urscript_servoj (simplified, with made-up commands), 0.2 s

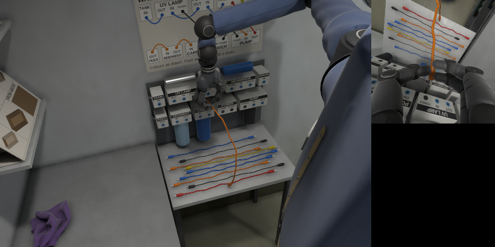R joints 99 78 -109 115 -80 -6 69, 591 -575 1110, 4 -5 -100, 54 84 -2, 3, tips 0 -16 158, 15 8 160, -15 12 160. Torso joints 933. Base. Camera 155 474 1883, 38 -70 -61, -91 -41 -9
servoj([1.7324, 1.3611, -1.9103, 1.9994, -1.3914, -0.1091, 1.2043])
rq_move(250)
set_thumb([0.000, -0.016, 0.158])
set_index([0.015, 0.008, 0.160])
set_middle([-0.015, 0.012, 0.160])
set_torso([0.933])
set_base([0.000, 0.000, 0.0000])

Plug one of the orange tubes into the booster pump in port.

servoj([1.6813, 1.4449, -1.9111, 1.9939, -1.3462, -0.1565, 1.2960])
rq_move(255)
set_thumb([0.000, -0.008, 0.154])
set_index([0.015, 0.002, 0.157])
set_middle([-0.015, 0.006, 0.157])
set_torso([0.935])
set_base([0.000, 0.000, 0.0003])
